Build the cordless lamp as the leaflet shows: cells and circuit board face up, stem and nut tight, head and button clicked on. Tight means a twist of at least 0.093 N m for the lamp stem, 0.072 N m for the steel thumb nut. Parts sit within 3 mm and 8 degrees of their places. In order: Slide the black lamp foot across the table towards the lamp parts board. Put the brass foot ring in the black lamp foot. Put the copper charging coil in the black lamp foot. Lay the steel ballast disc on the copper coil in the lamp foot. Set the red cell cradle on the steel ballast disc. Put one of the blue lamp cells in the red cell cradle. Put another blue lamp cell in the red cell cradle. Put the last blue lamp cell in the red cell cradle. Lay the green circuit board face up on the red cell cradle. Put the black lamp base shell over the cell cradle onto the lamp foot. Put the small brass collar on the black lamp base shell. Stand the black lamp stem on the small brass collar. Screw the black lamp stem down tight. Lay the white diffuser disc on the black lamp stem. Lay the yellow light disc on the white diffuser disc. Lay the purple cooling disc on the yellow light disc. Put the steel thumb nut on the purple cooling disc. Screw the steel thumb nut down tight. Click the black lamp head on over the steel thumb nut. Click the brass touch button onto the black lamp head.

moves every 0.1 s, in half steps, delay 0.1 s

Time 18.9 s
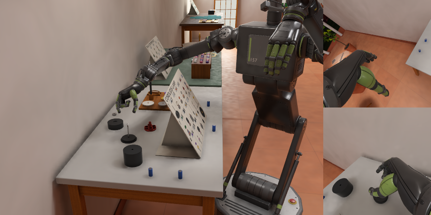C524 R453647566501571429400496494031t515515625i516577625m506544574r490540567l479539560e511613671 L584574480500600500563500578096t515512623i521394624m504394625r487393622l472396602e650583500

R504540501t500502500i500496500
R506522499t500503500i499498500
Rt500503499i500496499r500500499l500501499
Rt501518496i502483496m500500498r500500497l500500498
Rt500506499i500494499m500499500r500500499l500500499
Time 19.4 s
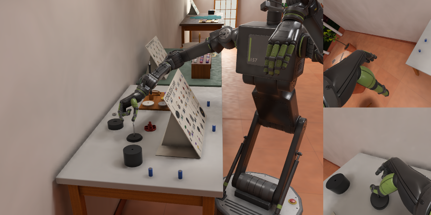C524 R454656566501571429400496494017t515524624i515569625m506544574r490540566l479539560e512616670 L584574480500600500563500578096t515512623i521394624m504394625r487393622l472396602e650583500

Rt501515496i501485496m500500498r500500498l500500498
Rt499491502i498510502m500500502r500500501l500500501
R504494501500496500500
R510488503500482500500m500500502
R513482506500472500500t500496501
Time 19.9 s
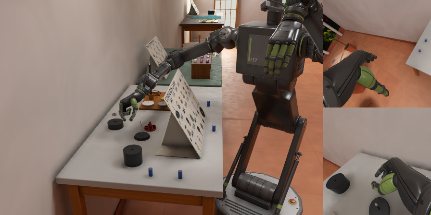C524 R454656566502571429400496493011t515529624i515565624m506544574r490540565l479539559e512616670 L584574480500600500563500578096t515512623i521394624m504394625r487393622l472396602e650583500

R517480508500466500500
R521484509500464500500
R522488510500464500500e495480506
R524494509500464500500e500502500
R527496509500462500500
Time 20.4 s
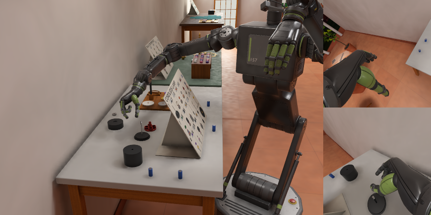C524 R460653569525571434408496461017t515524625i515569625m506544574r490540566l479539560e510607674 L584574480500600500563500578096t515512623i521394624m504394625r487393622l472396602e650583500

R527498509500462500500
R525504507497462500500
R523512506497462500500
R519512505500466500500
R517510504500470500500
